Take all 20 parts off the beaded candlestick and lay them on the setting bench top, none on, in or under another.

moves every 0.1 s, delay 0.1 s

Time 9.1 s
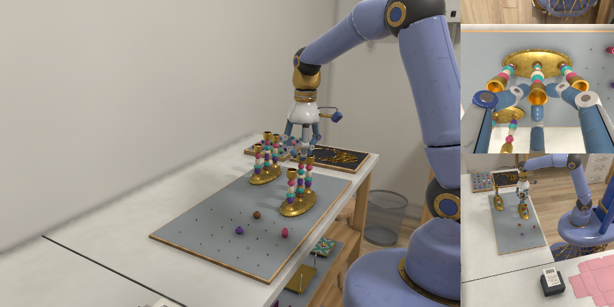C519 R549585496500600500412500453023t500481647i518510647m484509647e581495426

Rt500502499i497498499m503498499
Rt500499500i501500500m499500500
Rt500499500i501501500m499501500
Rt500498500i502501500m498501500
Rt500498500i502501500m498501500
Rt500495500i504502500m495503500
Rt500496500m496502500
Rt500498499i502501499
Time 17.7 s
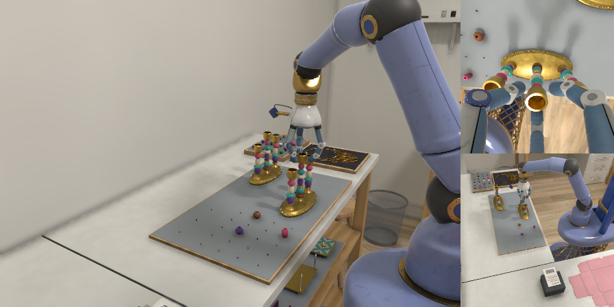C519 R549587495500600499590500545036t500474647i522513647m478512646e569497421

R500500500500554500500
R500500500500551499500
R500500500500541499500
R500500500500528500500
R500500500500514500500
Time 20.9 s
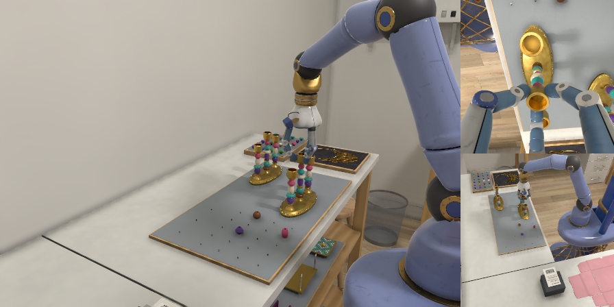C519 R549587495500600500454500589022t500481647i517510646m484509646e576496424

R499499500500446500500
R499499500500446500500
R499499500500447500500
R499500500500447500500
R499500500500447500500m515495493
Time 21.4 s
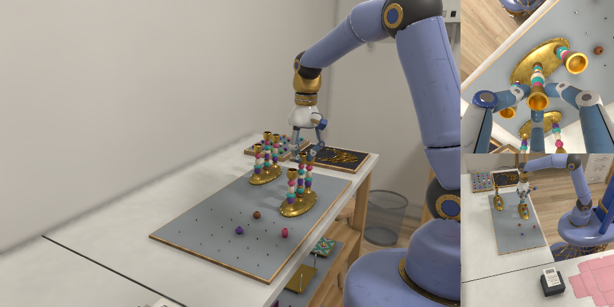C519 R549587496500600501400500509022t500481647i518509646m484509646e580495426

R499500500500447500500
R500500499500447500500
R500500499500447500500
R500500500500446500500e502499501
R500500500500447500500
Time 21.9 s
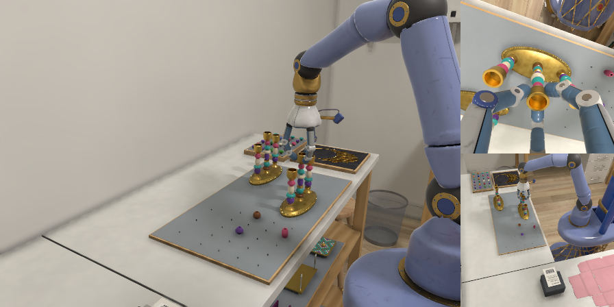C519 R549587495499600500438500422022t500481647i518509646m485510646e583495427

R501500500500455500500
R501500500500465500500
R501500500500479500500m514493493
hold
hold
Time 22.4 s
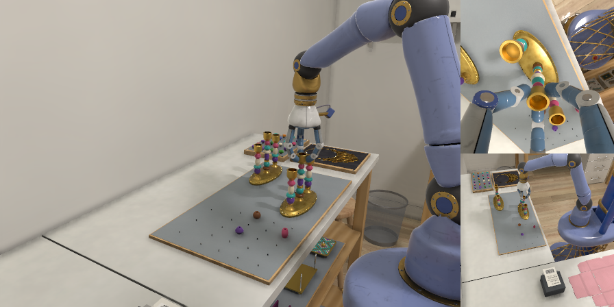C519 R549587495500600500497500400022t500482646i518509646m484510646e584495428

hold
hold
R501499500
R501498500
R501497500i484488491m514493493
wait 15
Rt501514494m513492493
hold
Rt501512495i486490492m511493494
Rt500505498i494496497m505497498
Rt500499500i501500500m500501500
Ri501500500m499501500
Rt500498500i502500500m499501500
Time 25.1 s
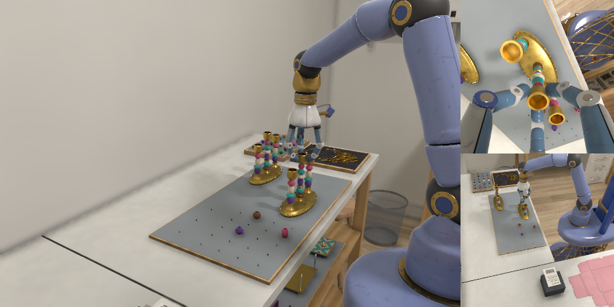C519 R549587495500600500497500400026t500480647i519510647m483510647e584495428

Rt500498499i502501499m499501499
R500500500t500495499i504502499m497502499
Ri502502500m496502500
Rt500497500
Ri500501501
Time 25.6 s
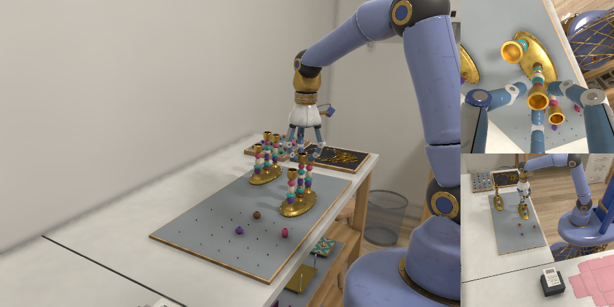C519 R549586495500600500497500400035t500475646i522512646m478513646e584495428

hold
R500501500500504500500
R500502500500510500500
R500501500500518500500
R500500500500524500500
R500499500500534500500
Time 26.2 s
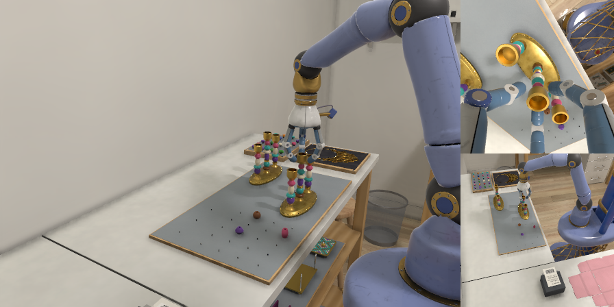C519 R549587495500600500482500402036t500475646i522513647m478513646e584495428

R500500500500545500500
R500500500500551500500
R500500500500553500500
R500499500500553500500
R500500500500553500500
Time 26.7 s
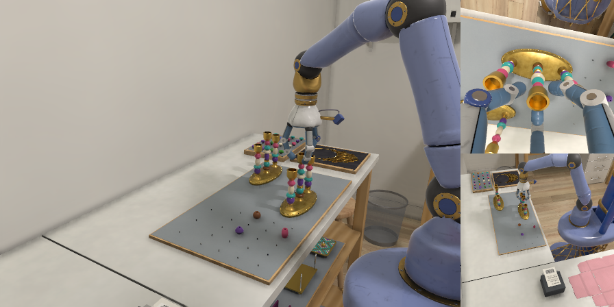C519 R549587495499600500416500446036t500475646i522513647m478513646e582495427

R500500500500553500500
R500500500500553500500
R500500500500553500500
R500500500500552500500
R500500500500552500500
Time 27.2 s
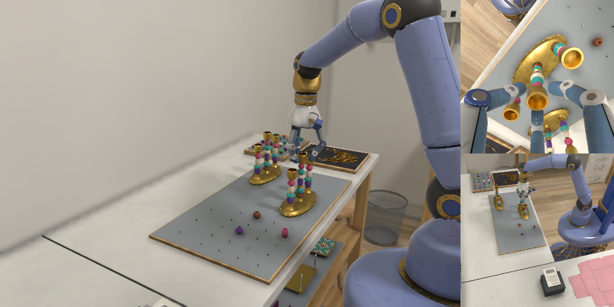C519 R549587495500600501409500541036t500475646i522513647m478513647e579495425

R500499500500553500500
R500499500500553500500
R501500500500553501500e490502496
R501500500500552500500
R500500499500552500500
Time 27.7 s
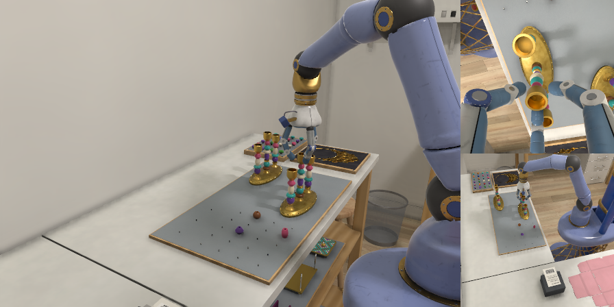C519 R549587496500600500484500599036t500475646i522513647m478513647e575496424

R500500500500553500500
R500500500500553500500
R499500500500553500500
R500500500500553500500
R500500500500552500500
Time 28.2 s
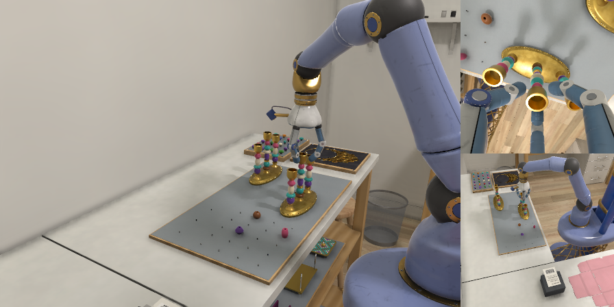C519 R549587495500600500573500568036t500475646i522513647m478513647e570497422

R500499500500552500500
R500500500500553500500
R500500500501552500500
R500500500500544500500
R500500500500533500500
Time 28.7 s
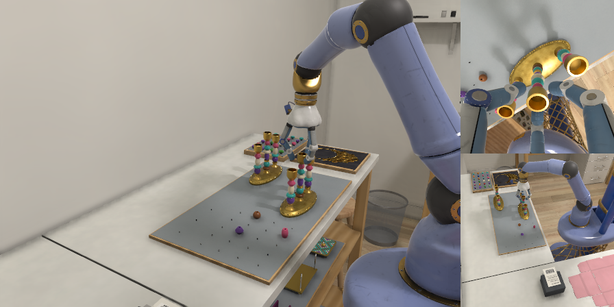C519 R549587495500600500597500477036t500475646i522513647m478513647e565499419

R500500500500518500500
R500500499500507500500
hold
Rt500501500i498499500m501499500
Rt500504500i495497500m504497500
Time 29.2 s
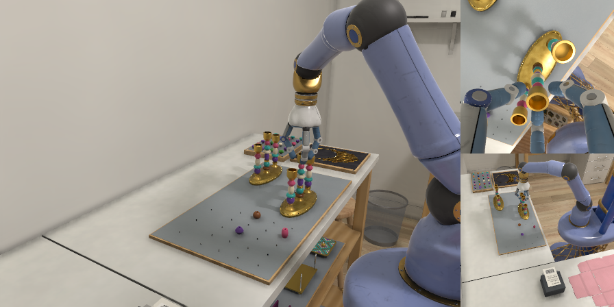C519 R549587495499600500585500447036t500475646i522513647m478513647e562500419

hold
Rt500504500i495497500m504497500
Rt500504500i495497499m504498500
Rt500504500i499500499m504498500
R500500500500499500500t500501500i497498499m502499499
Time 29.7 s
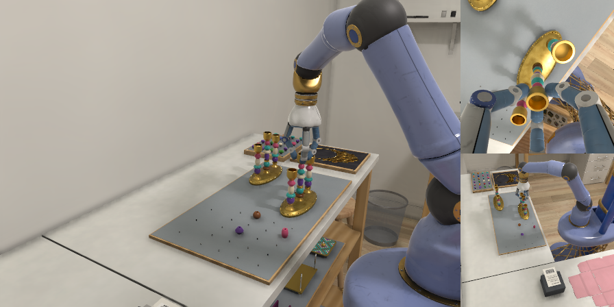C519 R549587495499600500585500447025t500480647i518510647m482510647e562500419

R500499500500495500500t500504498i491495496m507496496
R500498500500489500500t500507496i487493494m510494494
R500498500500483500500t500507497m510495495
R500498500500477500500t500508497i488492494m512495495
R500498500500465500500t500508496i487491493m513494494
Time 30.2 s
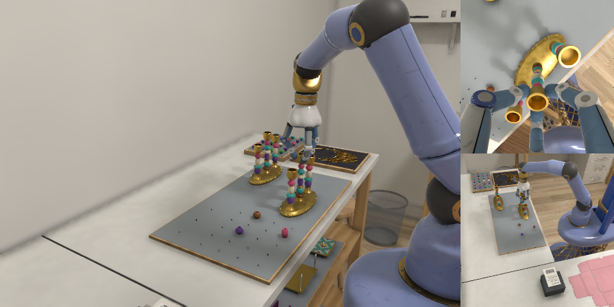C519 R549587495500600500594500465023t500481646i516510647m482509646e564499419

R500498500500454500500t500510496i486491493m515494493
R500498500500449500500
R500498500500448500500
R500498500500447500500
R500498500500447500500
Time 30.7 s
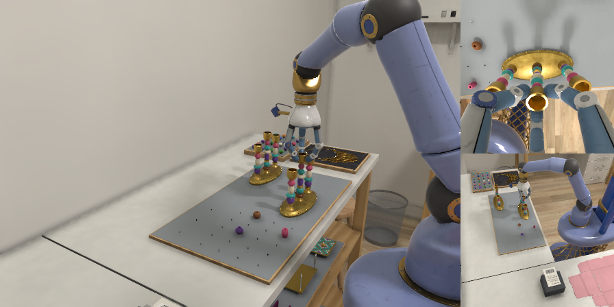C519 R549587495500600500587500550023t500481646i516510647m482509646e569497421

R500498500500447500500
R500498500500447500500
R500498500500447500500
R500498501500448500500
R500498501500448500500
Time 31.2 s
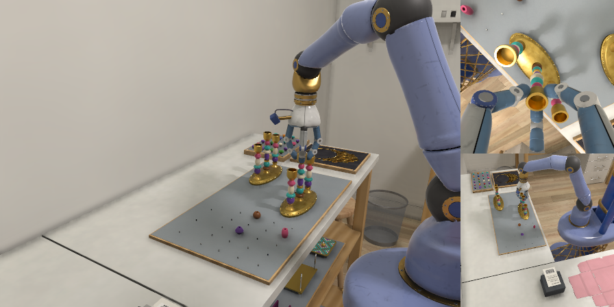C519 R549587495501600500506499600023t500481646i516510647m482509646e574496423

R501498500500448500500i487491493
R501498500499447500500
R500498501499447500500
R500498501500447500500
R500498500501447500500e503499500
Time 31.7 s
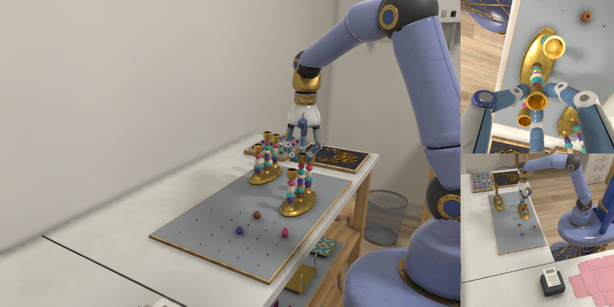C519 R549587495500600500420500560023t500480647i517509647m483509646e578495425

R500498500500448500500
R500499500500448500500
R500499500500447500500
R500498500500447500500
R500499500500447500500
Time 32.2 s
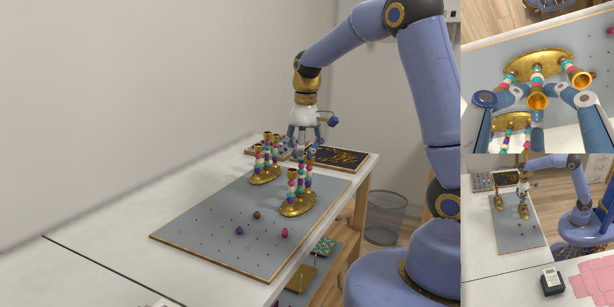C519 R549587495500600500406500467023t500480646i517509647m483509646e581495426

R500499500500447500500
R500499500500447500500
R500499500500448500500
R500499500500456500500
R500499500500468500500t500510495i486492492m513493494
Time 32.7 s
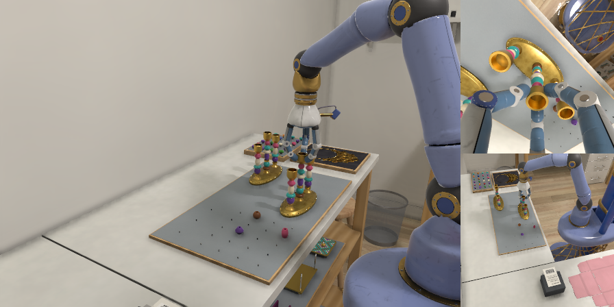C519 R549587495500600500474500403023t500481646i517509647m483510646e583495428

R500499500500482500500
R500499500500493501500
hold
hold
hold
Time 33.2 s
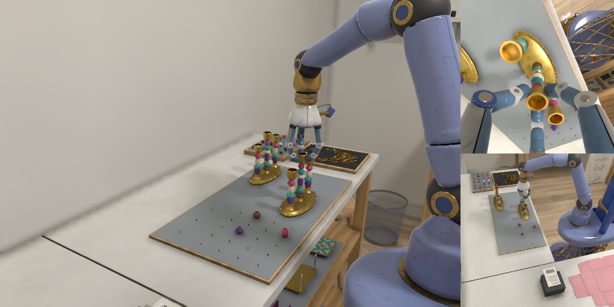C519 R549587495499600500497500400023t500481646i517509647m483510647e584495428

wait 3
Rt500508496i488493494m511493494
Rt500504499i495497498m505497498
Rt500499500i501500500m500501500
Rt500499500i501501500m499501500
Rt500498500i501501500m499501500
Rt500498500i501501500m498501500
Rt500496500i504502500m496502500
Ri504503499
Ri503502499
Rt500499500
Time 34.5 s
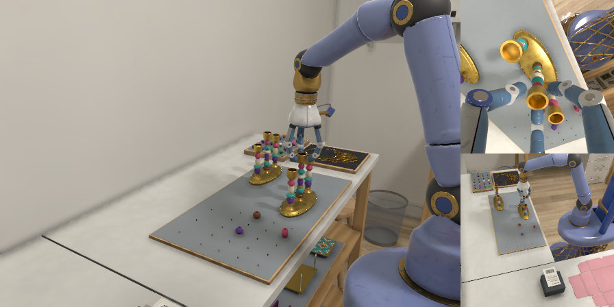C519 R549586495499600500497500400034t500475647i522512647m478512647e585494428

hold
R500500500500505500500
R500501500500511500500
R500501500500517499500
R500501500500523500500
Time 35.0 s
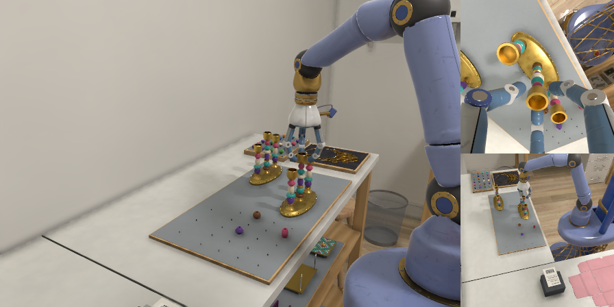C519 R549587495499600500486500401036t500474647i523513647m478513647e584495428

R500500500500535500500
R500500500500546500500
R499500500500551500500
R500500500500552500500
R500499500500553500500
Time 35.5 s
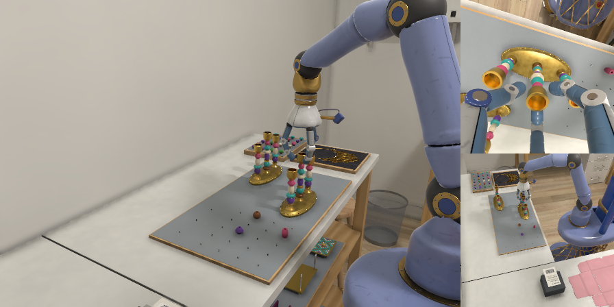C519 R549587495500600500422500438036t500474647i523513647m478513647e582495427

R500499500500553500500
R500500501500553500500
R500500500500553500500
R500500500500552500500
R500500500500552500500
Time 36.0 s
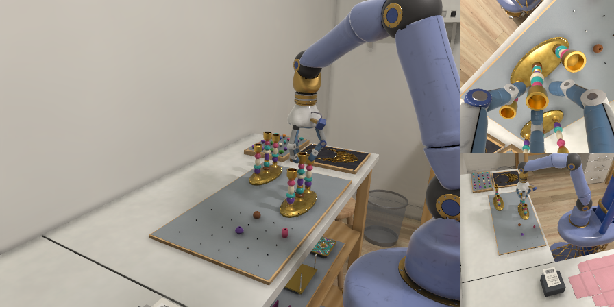C519 R549587495500600501405500532036t500474647i523513647m478513647e580495426

R499500500500553500500e490502496
R499500500500553500500
R500499500500552500500
R501499500500552500500
R500500500500553501500
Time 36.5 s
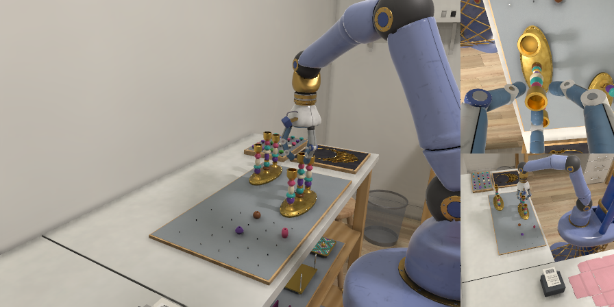C519 R549587496501600500474500596036t500474647i523513647m478513647e575496424

R500500500500553500500
R500500500500553500500
R500500500500552500500
R500500500500552500500
R501500500500553500500
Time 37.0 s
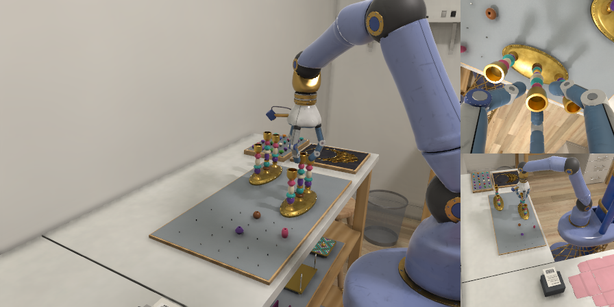C519 R549587495500600500566500575036t500474647i523513647m478513647e572497422

R500500500500553500500
R500500500500552500500e486504494
R500500500500553500500
R500500500500552500500
R501500500500544500500
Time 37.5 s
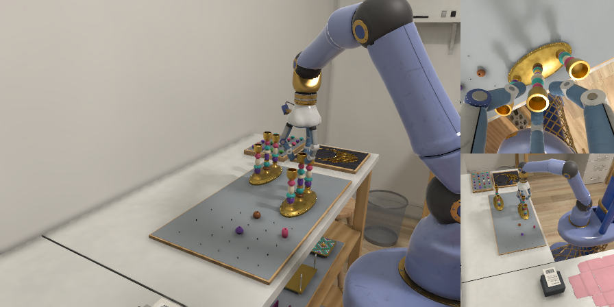C519 R549587495500600500599500486036t500474647i523513647m478513647e565499420

R500500500500532499500
R500500500500518499500
R500500500500507500500
hold
Rt500502500i499499500m502499500
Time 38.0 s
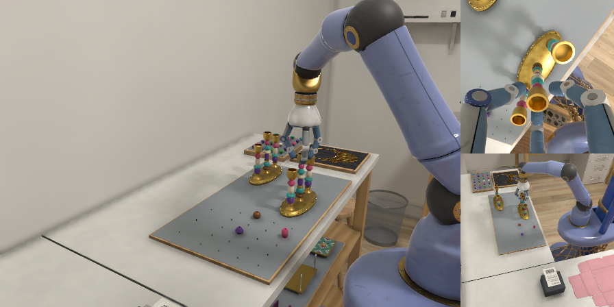C519 R549587495500600499585500447036t500474647i523513647m478513647e561500419

Rt500505500i496498500m505497500
hold
Rt500505500i496498500m505497500
Rt500505500i496498500m506497499
Rt500505500i496498500m501500499
Rt500502499i498499499m504498498
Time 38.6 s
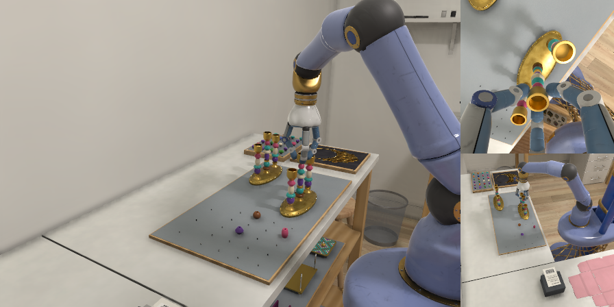C519 R549587495500600499585500448025t500480647i519511647m482510648e561500419

Rt500505497i493496496m510494495
Rt500507496i490494495m513492494
R500499500500491500500
R500499500500480500500m511494495
R501499500501466500500
R500499500500455500500
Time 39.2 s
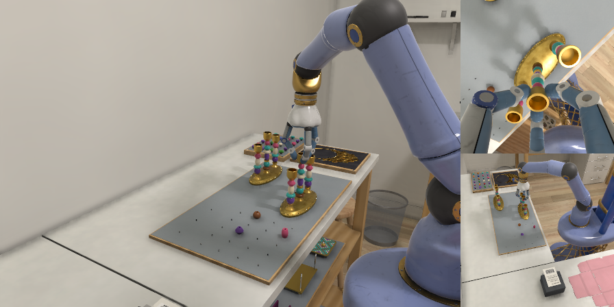C519 R549587495500600500594500466023t500481646i517510646m483509647e563500419

R500499500500449500500t500508496i490494495m513494494
R500499500500447500500t500509496i489493494m514493493
R500499500500447500500t500510495i488492493m516493492
R500499501500447500500
R500499501500448500500
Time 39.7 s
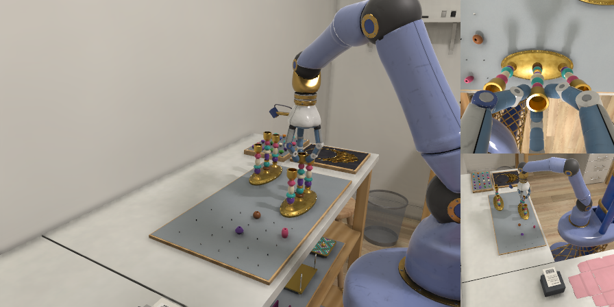C519 R549587495501600500582500558023t500482646i517510646m483509647e569497421

R500499500500448500500i488493494
R500499501500447500500
R500499501500447501500
R500499501500447501500
R500499501500447500500
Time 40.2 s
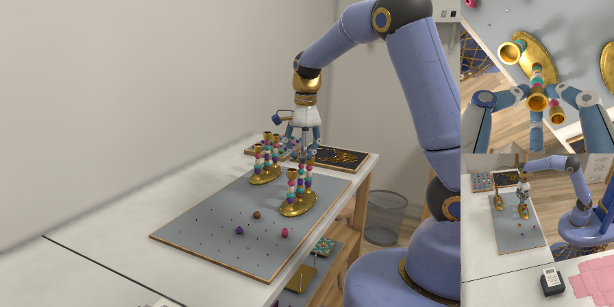C519 R549587495500600500497500600023t500481646i517509646m483509647e574496423

R500499501500447500500
R500499500500447500500
R500499500500448500500
R499499500500448500500
R499499500500447500500
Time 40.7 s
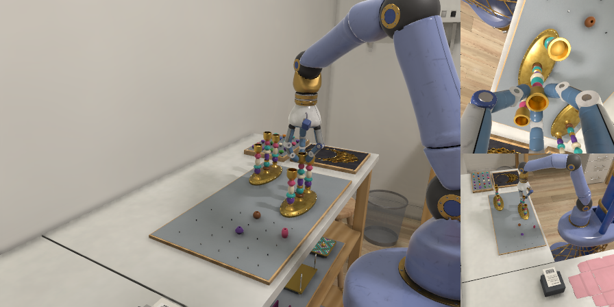C519 R549587495500600501415500553023t500481646i517509646m483509647e579495425

R500499500500447500500
R500499500500448500500
R500499500500447500500
R500499500500447500500
R500500500500447499500
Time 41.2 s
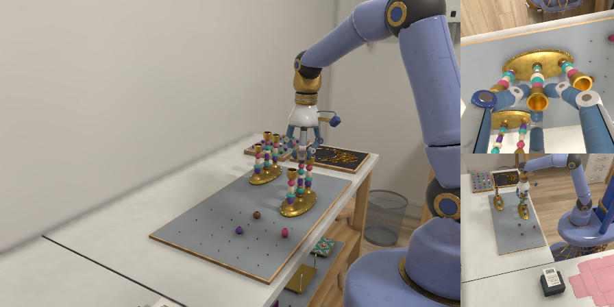C519 R549587495499600500409500458023t500481646i517509646m483509647e582495427

R500500500500447500500
R500499500500448500500
R500499500500457500500
R500500500500467500500
R500498500500476500500
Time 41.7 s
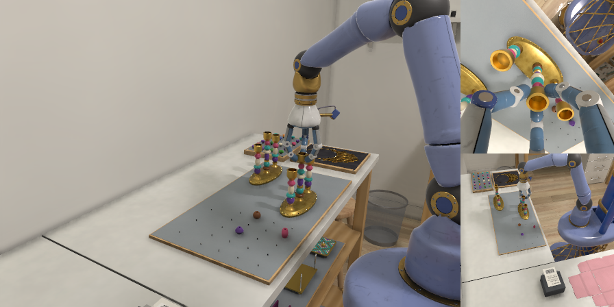C519 R549587495500600500476500403023t500481646i517510646m483509647e584495428

R500497500500483500500e499500497
R500497500500490500500t500509497i489493495m514494494
Rt500510496i487492493m515494493
hold
hold
